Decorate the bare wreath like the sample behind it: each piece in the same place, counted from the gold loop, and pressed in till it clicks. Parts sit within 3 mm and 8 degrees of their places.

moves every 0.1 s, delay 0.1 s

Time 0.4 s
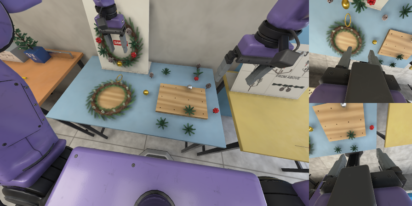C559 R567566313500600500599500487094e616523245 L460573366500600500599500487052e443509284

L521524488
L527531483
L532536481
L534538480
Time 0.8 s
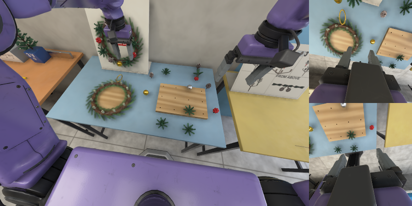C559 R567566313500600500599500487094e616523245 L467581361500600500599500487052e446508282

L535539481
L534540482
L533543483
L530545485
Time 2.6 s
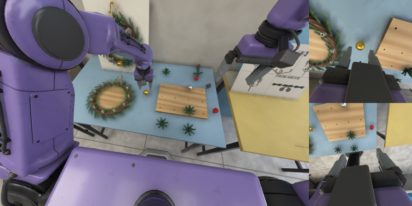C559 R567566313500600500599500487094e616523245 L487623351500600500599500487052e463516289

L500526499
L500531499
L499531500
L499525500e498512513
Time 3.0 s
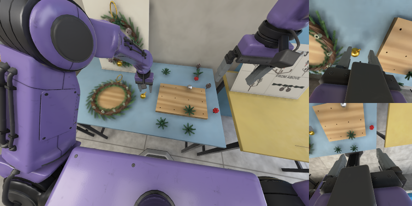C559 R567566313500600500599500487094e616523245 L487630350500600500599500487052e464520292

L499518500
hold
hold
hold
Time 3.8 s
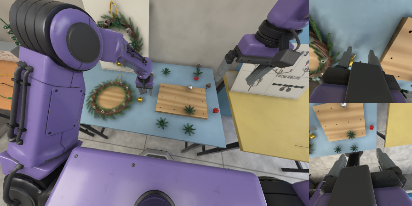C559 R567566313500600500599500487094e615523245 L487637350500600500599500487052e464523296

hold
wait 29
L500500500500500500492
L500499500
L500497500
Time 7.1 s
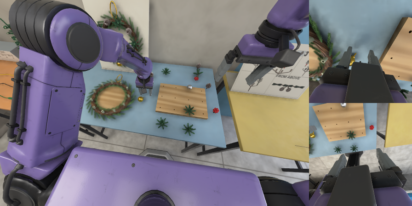C559 R567566313500600500599500487094e615523245 L487637350500600500599500487044e464523296

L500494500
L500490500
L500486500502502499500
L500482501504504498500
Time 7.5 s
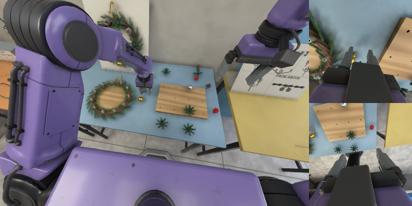C559 R567566313500600500599500487094e615523245 L487635350500600500599500487044e463522295

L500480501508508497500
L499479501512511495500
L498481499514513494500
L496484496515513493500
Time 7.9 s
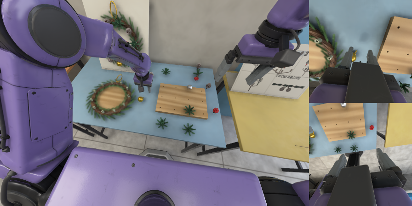C559 R567566313500600500599500487094e615523245 L487629351505599510597498478044e460517291

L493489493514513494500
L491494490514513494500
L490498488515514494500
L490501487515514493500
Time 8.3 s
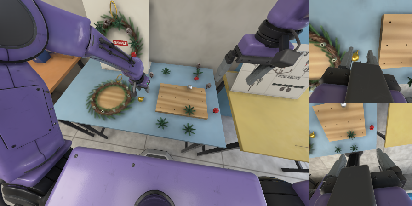C559 R567566313500600500599500487094e615523245 L485625349514596525593496462044e453511285

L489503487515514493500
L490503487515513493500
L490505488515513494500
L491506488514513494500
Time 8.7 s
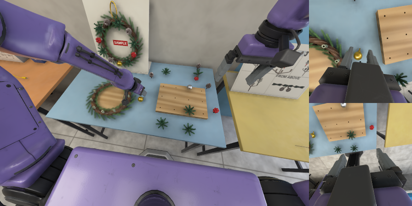C559 R567566313500600500599500487094e616523245 L481626344527589538585497447044e443508283

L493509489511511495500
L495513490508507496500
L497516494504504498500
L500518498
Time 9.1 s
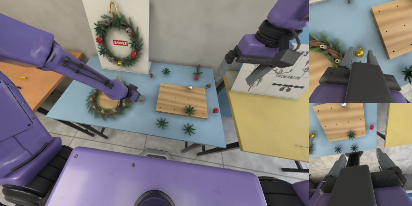C559 R568566313500600500599500487094e616523245 L479629341536582545578500438044e435510285

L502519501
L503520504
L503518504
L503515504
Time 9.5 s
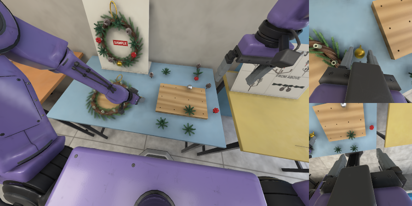C559 R567566313500600500599500487094e615523245 L479636341537581545577500437044e436514291

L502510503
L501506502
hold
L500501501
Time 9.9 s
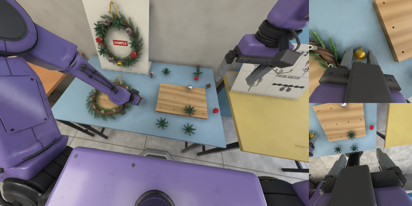C559 R567566313500600500599500487094e615523245 L480639342537581545577500437044e438517294

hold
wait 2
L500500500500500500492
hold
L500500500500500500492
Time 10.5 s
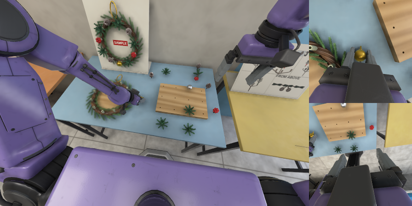C559 R567566313500600500599500487094e615523245 L480639343537581545578500437036e438517295

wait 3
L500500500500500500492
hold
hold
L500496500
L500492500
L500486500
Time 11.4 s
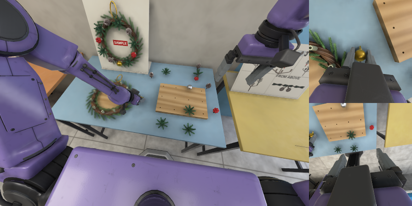C559 R567566313500600500599500487094e616523245 L480639343537581545578500437035e438517295

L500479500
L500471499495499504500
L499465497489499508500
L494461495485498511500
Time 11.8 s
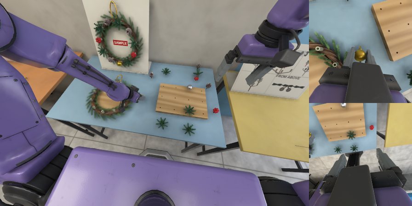C559 R568566313500600500599500487094e616523245 L480632342535583543578500437035e436513289

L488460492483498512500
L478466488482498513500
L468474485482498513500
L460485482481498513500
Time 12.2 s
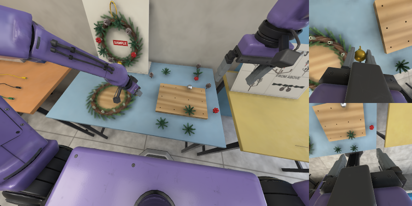C559 R567566313500600500599500487094e615523245 L476619340522594527579499439035e435506278

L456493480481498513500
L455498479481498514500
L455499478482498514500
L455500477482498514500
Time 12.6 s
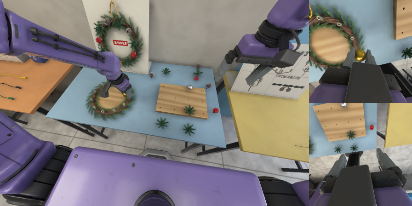C559 R567566313500600500599500487094e616523245 L462617333508599507581498441035e432504274

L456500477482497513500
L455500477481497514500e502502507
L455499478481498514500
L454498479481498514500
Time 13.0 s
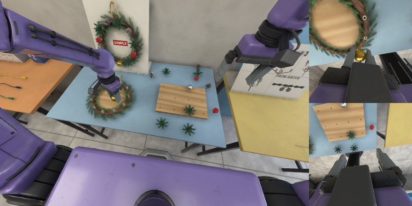C559 R567566313500600500599500487094e616523245 L447616325493599487583498444035e432504274

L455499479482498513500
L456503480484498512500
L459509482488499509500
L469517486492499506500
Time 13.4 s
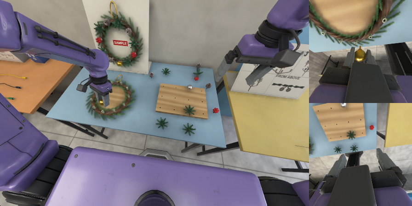C559 R567566313500600500599500487094e616523245 L432617319481593468584499446035e433506278

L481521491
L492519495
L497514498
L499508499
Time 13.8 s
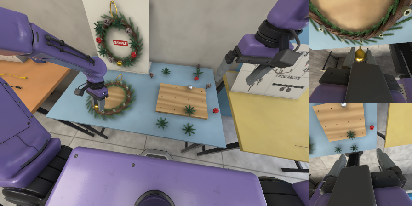C559 R568566313500600500599500487094e616523245 L426623316477590463585499447035e433508282

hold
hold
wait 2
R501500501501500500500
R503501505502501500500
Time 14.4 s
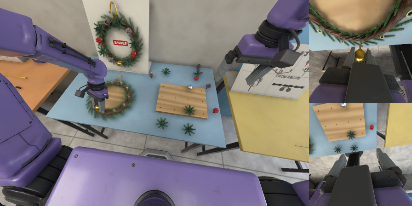C559 R567566313500600500599500487094e616523245 L426624316477590463585499447035e433509284

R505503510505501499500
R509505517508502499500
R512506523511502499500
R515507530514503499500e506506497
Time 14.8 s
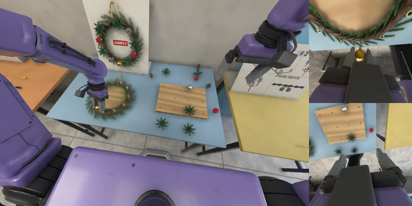C559 R569567316501600505599500486094e616524245 L426624316477590463585499447035e433509284

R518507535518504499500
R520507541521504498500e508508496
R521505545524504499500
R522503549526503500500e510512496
